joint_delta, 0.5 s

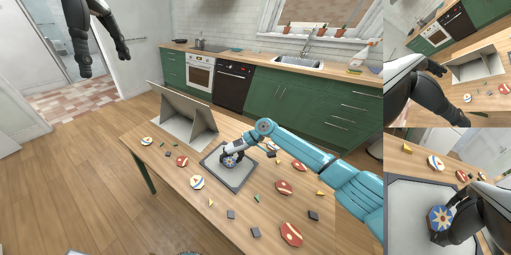R joints 69 25 -69 67 97 -71 -69, 523 -94 26, 0 0 -100, -17 99 0, 39, tips 15 10 124, 15 83 126, 6 45 62. L joints 122 50 -56 114 92 -115 61, 401 236 468, 0 0 -100, -100 0 0, 96, tips 15 12 123, 21 -106 124, 4 -106 125. Torso joints 298. Base. Camera 154 16 541, 73 14 -67, 19 -98 0

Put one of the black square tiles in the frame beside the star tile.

R509547512599500484562488t501509500i500492500m500499512 L501499500500500500501500 B500500500
